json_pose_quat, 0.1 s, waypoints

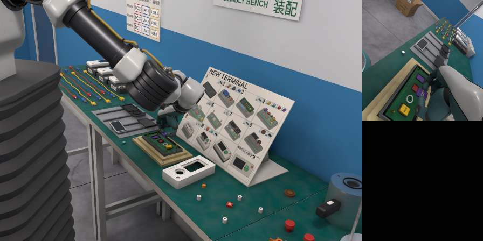R 337 -410 55, 0 -1 -100, 64 77 -1, 6, tips 17 32 107, 18 60 108, 7 45 63, -11 43 56, -22 42 51. Base. Camera -774 -642 625, 90 15 -41, 18 -98 5
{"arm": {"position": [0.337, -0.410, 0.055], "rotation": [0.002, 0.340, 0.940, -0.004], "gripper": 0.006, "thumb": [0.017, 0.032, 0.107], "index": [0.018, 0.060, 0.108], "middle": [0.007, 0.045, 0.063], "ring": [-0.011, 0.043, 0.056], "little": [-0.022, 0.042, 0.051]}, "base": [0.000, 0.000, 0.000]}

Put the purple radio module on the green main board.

{"arm": {"position": [0.337, -0.411, 0.055], "rotation": [0.002, 0.347, 0.938, -0.003], "gripper": 0.000, "thumb": [0.018, 0.036, 0.104], "index": [0.019, 0.054, 0.105], "ring": [-0.011, 0.043, 0.055], "little": [-0.021, 0.041, 0.052]}, "base": [0.035, 0.029, -0.038]}
